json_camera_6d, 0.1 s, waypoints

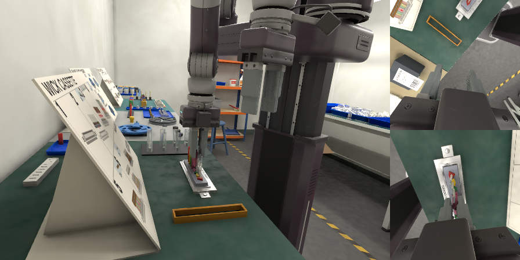R 6 59 619, -6 97 25, -97 0 -26, 13. L 116 -43 417, -6 97 24, 76 -11 64, 50. Base. Camera 284, 6 -97 -24
{"right": {"position": [0.006, 0.059, 0.619], "rotation": [0.253, 0.254, -0.934, -0.965, 0.005, -0.261], "gripper": 0.013}, "left": {"position": [0.116, -0.043, 0.417], "rotation": [-0.648, -0.224, 0.728, 0.759, -0.110, 0.642], "gripper": 0.050}, "base": [0.000, 0.000, 0.000]}

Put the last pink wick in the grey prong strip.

{"right": {"position": [0.005, 0.070, 0.622], "rotation": [0.253, 0.252, -0.934, -0.965, 0.004, -0.261], "gripper": 0.010}, "left": {"position": [0.116, -0.043, 0.417], "rotation": [-0.649, -0.228, 0.726, 0.758, -0.116, 0.642], "gripper": 0.050}, "base": [0.000, 0.000, 0.001]}
